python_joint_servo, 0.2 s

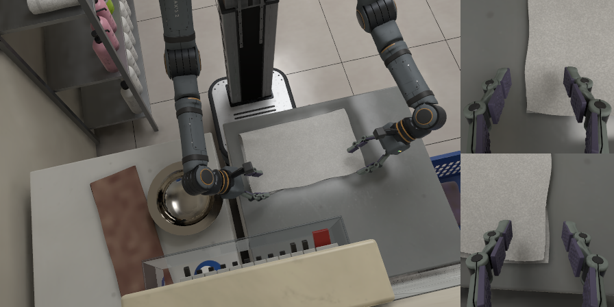R joints 27 7 59 51 -90 81, 555 -113 65, 0 71 -71, 100 5 5, 58. L joints 21 16 67 58 -87 85, 546 184 64, 10 -68 -73, -100 -7 -7, 61. Torso joints 855. Camera 867 -202 1196, -35 2 -94, 21 98 -6
right.servo_j([0.474, 0.120, 1.033, 0.890, -1.566, 1.410])
right.gripper.move(0.058)
left.servo_j([0.366, 0.272, 1.163, 1.006, -1.523, 1.478])
left.gripper.move(0.061)
torso.move(0.855)

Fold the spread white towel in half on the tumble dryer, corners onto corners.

right.servo_j([0.322, 0.145, 1.281, 0.938, -1.602, 1.487])
left.servo_j([0.195, 0.284, 1.418, 1.017, -1.424, 1.677])
left.gripper.move(0.063)
